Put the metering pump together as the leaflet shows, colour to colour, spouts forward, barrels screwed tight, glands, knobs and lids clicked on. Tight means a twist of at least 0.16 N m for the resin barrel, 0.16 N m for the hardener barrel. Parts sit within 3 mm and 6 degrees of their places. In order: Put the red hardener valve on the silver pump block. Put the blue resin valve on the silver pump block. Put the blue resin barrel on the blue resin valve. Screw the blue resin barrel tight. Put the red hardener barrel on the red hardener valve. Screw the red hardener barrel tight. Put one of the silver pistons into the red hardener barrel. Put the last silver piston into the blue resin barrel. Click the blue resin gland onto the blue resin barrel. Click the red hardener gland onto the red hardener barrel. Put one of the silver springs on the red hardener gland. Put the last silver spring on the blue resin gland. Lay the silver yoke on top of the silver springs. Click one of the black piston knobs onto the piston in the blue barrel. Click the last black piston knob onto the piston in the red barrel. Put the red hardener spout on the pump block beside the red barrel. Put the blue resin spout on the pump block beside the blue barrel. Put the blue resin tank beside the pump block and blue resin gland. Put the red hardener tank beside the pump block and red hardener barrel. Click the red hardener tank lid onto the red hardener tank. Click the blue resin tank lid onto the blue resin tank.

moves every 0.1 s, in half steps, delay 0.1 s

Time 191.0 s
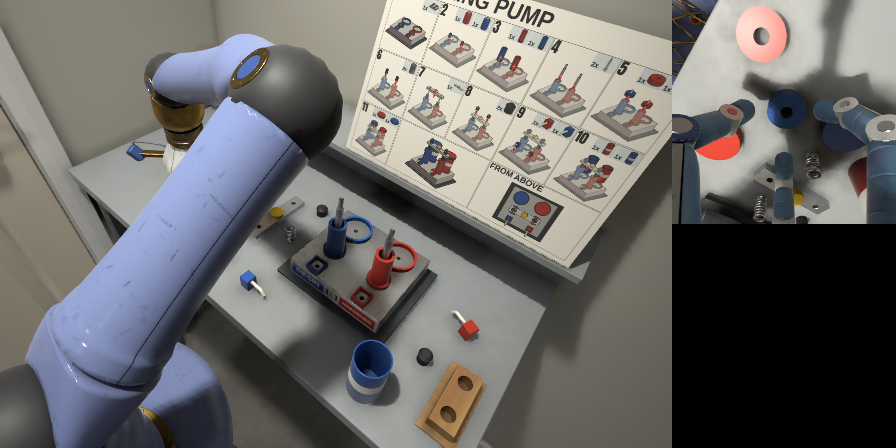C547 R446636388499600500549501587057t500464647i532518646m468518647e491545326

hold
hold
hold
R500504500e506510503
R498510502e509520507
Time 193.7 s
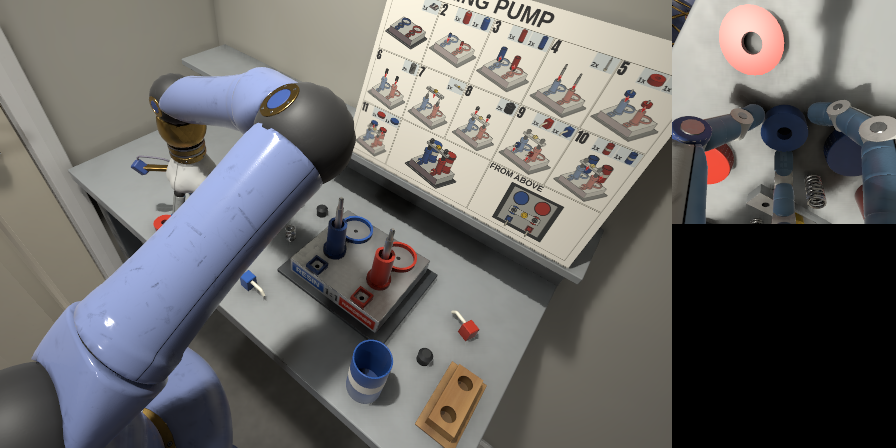C547 R445644388499600499549501587042t500474647i526516646m474515647e496555330

Rt500501500i496498500m500499500
Ri496497501
Rt500509497i492495497m510494497
Rt500520491i481488490m523487489
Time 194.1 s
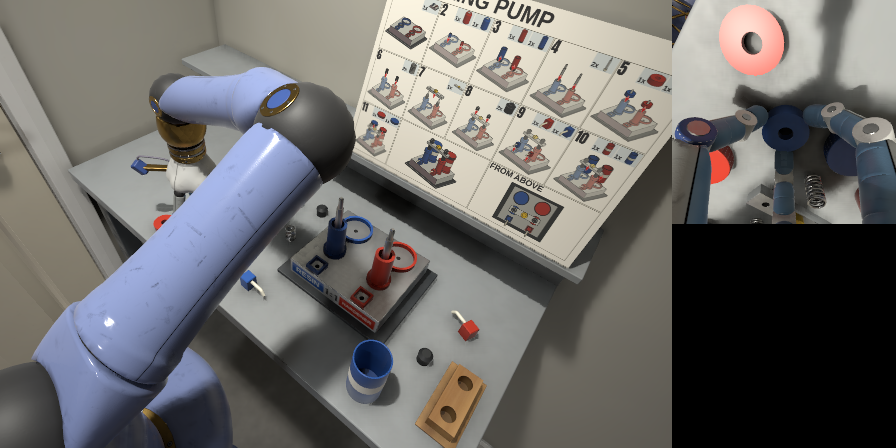C547 R445644388499600500549501587038t500476647i523514647m474515647e495555330

Rt500524488i476486485m528484484
Rm527484485
R500496500t500521489i476486486
R500490498
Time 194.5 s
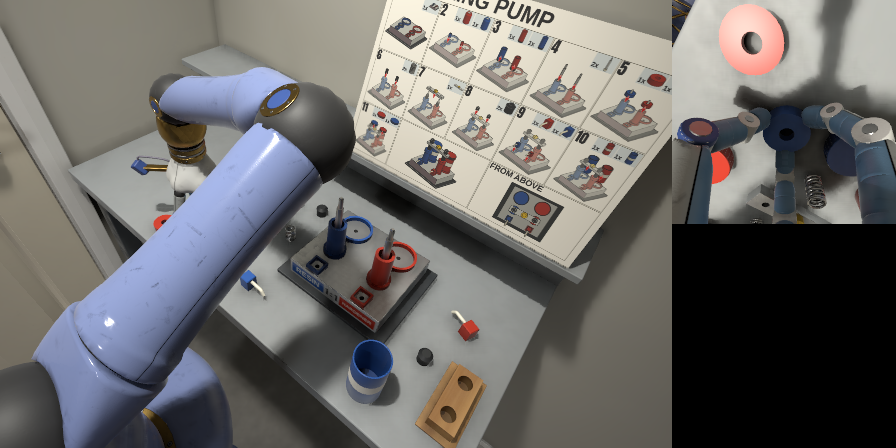C547 R445644388499600499549501587033t500479646i522513646m477515646e496555330

R500478498500502500500t500521490m526483485
R500466500
R500450500500504500500e498484488
R500438500500504500500
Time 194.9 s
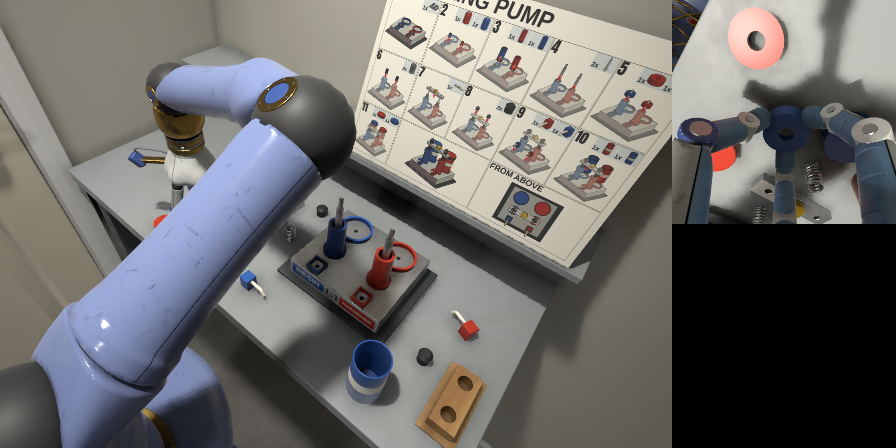C547 R445638388499600500550501587033t500479646i522513646m477514646e495553329

R502428498500504500500t500523488i473484484m528482483
R506422497500506500500t500526486i470483480m531480479
R517422492498506500500t500528484i467481477m534478476
R528426488498506500500m535478476
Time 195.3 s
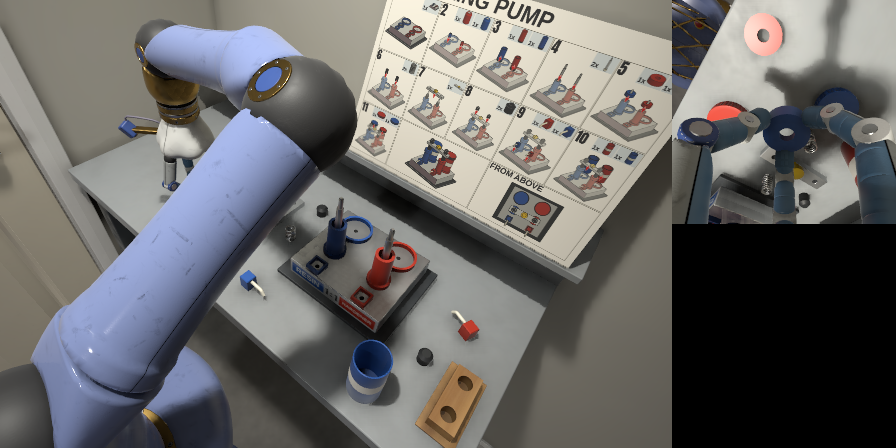C547 R446623388499600500553500585033t500479646i521513646m477514646e495546324

R537432483500506500500
R545436480500506500500t500529484e516478458
R554446477498506500500
R562456476498506500500
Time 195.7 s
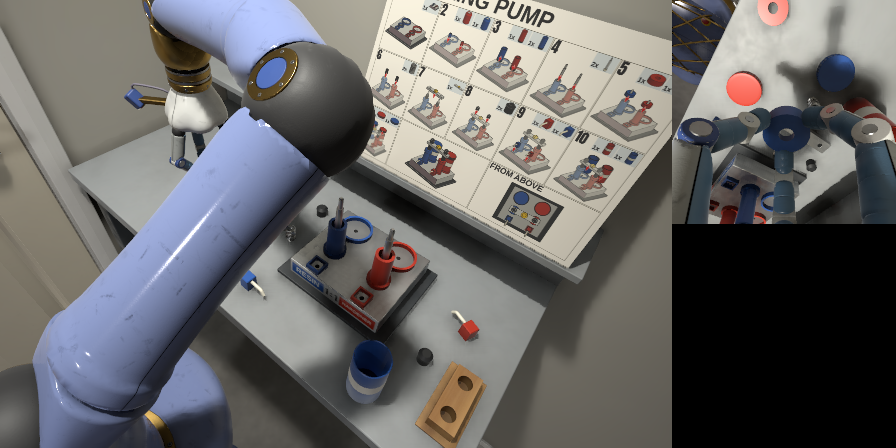C547 R455608384499600500557500582033t500479646i521513646m477514646e496540315

R564460473498506500500
R565460469498506498500
R565464469500506498500e517494450
R567466469500506500500
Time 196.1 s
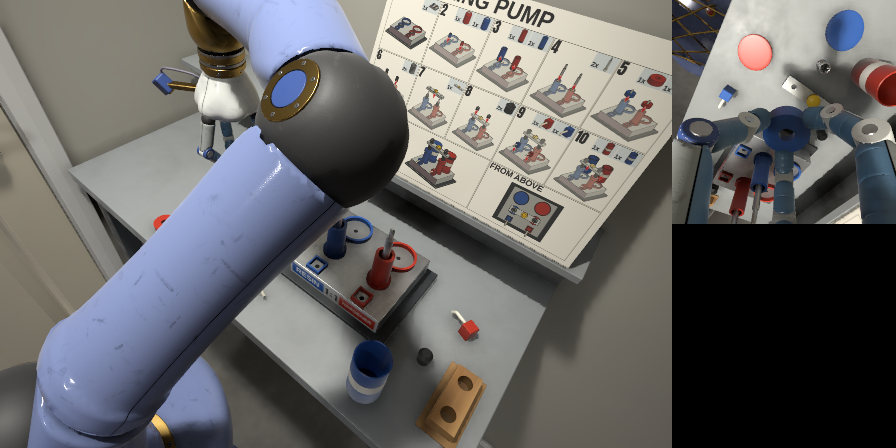C547 R469599378499600500560501580033t500479646i521513646m477514646e500537305

R571472470498506500500
R571476470498506500500
R571482470498506500500e516504460
R575488468498506498500t500528484m535479476
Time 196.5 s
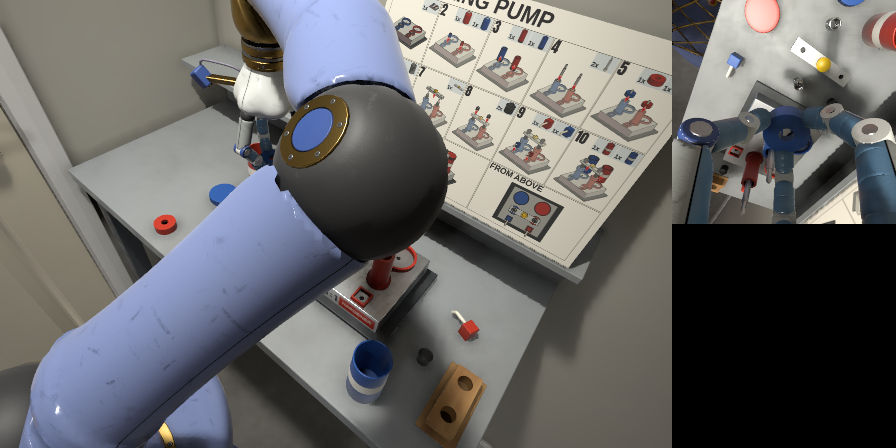C547 R484593372499600500564501577033t500479646i521513646m477514646e504536294

R577496468498506498500t500527485i470481479m533480478
R575498470500506500500t500528484i468480477m535479476e517512464
R571502472500506500500t500522489i475484485m528483484
R568504473t500520490i477486486m526484485
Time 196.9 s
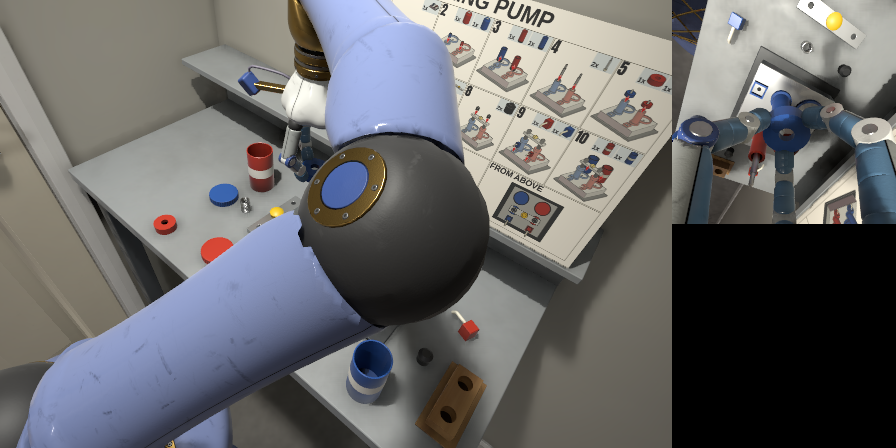C547 R500592365498600500567501574033t500479646i521513646m477514646e508538286

R549514481498504498500
R530526488
R513526496500502500500t500521489i475485485m527483484
R502518498500502500500t500521490i476486486m526484485
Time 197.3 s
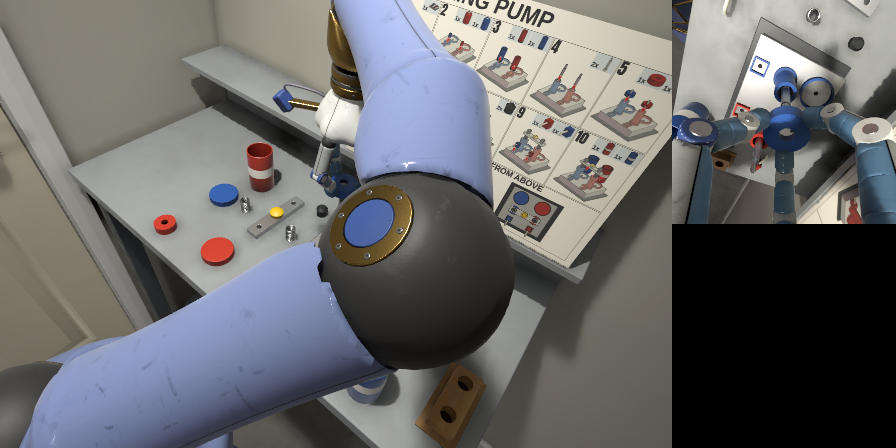C547 R510596362499600499569501572033t500479646i522513646m477514646e510540281

R500510500e506508499
hold
hold
hold
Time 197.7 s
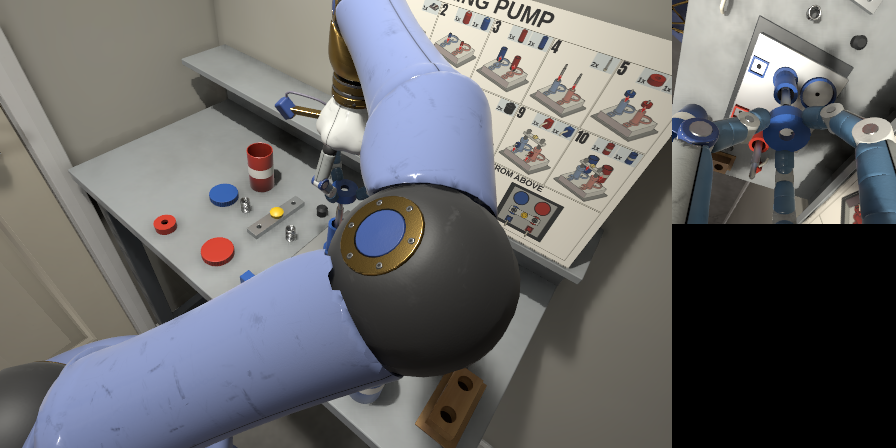C547 R510598362499600500569501572033t500479646i522513646m477514646e511542281

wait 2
R498502500
R494504501498500500500
R494506501
R498506502498500500500
R500508500
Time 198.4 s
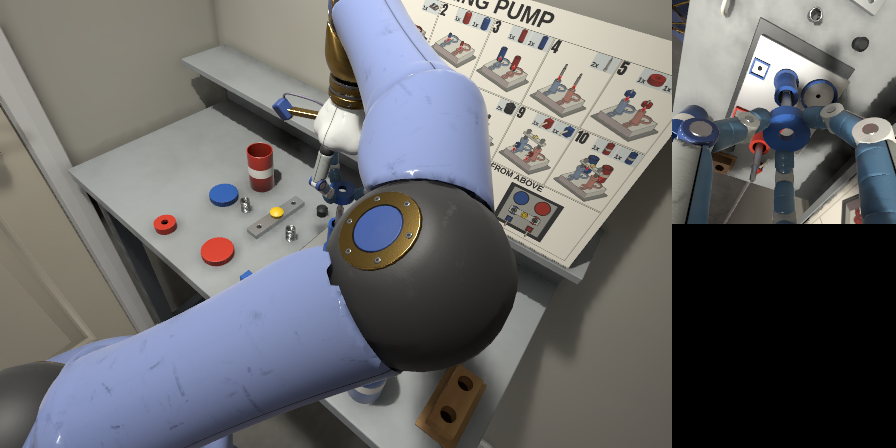C547 R509599362499600499570502572033t500479646i522513646m477514646e511542282

R500510500
R500512500
R500512500
R498510500
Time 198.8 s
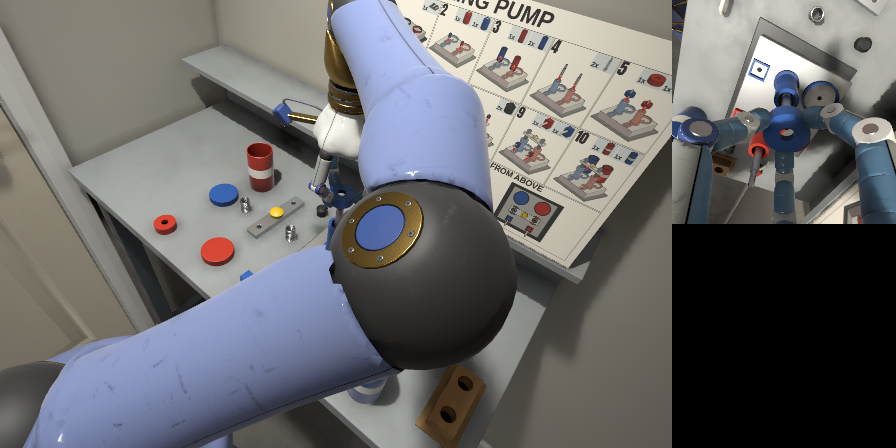C547 R509601362499600498570502572033t500479646i522513646m477514646e512542282

R500510500
R500512500
R500512500
R500512500
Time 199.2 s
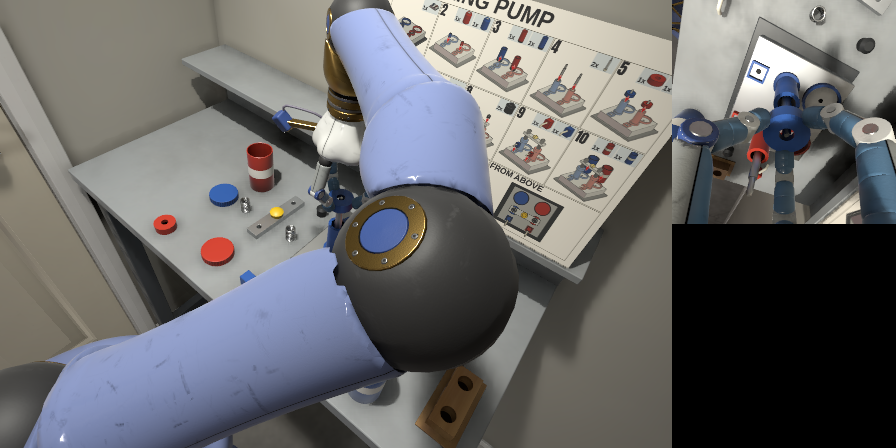C547 R509604362499600498570502572033t500479646i522513646m477514646e512543282

R500510500
R500510500
R500510500
R500508500
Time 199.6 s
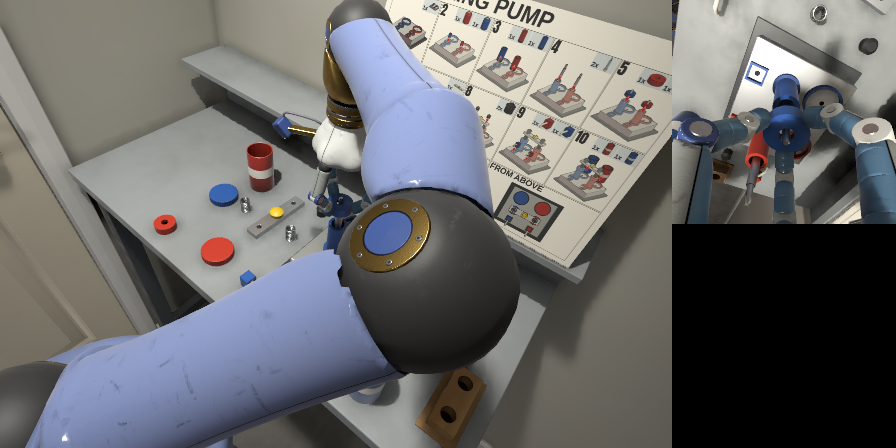C547 R509606362499600498570502572033t500479646i522513646m477514646e513544282

R500504500
R500504500
R500504500
R500504500
